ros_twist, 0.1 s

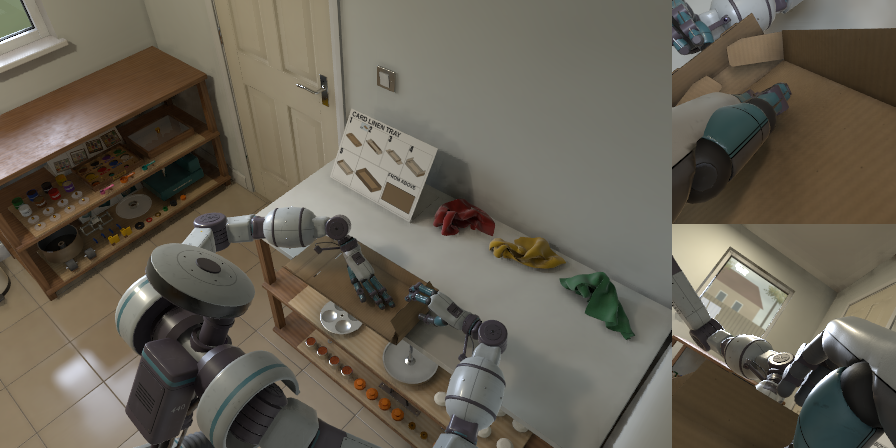R 699 -202 892, -3 78 -62, -3 62 78, 57, tips 21 20 153, 30 96 155, 6 98 155. L 699 25 763, -2 -20 -98, 12 97 -20, 36, tips 73 -128 92, 38 -177 120, 6 -191 125. Base. Camera -144 -809 2293, 47 53 -71, 71 -70 -6

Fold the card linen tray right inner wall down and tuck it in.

right_twist: {linear: {x: 0.001, y: -0.016, z: -0.008}, angular: {x: 0.06, y: 0.01, z: 0.00}}
right_gripper: {position: 0.045}
right_thumb: {thumb_x: 0.002, thumb_y: 0.024, thumb_z: 0.000}
right_index: {index_x: 0.000, index_y: -0.018, index_z: -0.001}
right_middle: {middle_x: 0.000, middle_y: -0.015, middle_z: -0.001}
left_twist: {linear: {x: 0.000, y: 0.000, z: 0.000}, angular: {x: 0.00, y: 0.00, z: 0.00}}
left_gripper: {position: 0.021}
left_thumb: {thumb_x: 0.000, thumb_y: 0.000, thumb_z: 0.000}
left_index: {index_x: -0.006, index_y: -0.007, index_z: -0.013}
left_middle: {middle_x: 0.000, middle_y: 0.000, middle_z: 0.000}
cmd_vel: {linear: {x: 0.000, y: 0.000}, angular: {z: 0.00}}
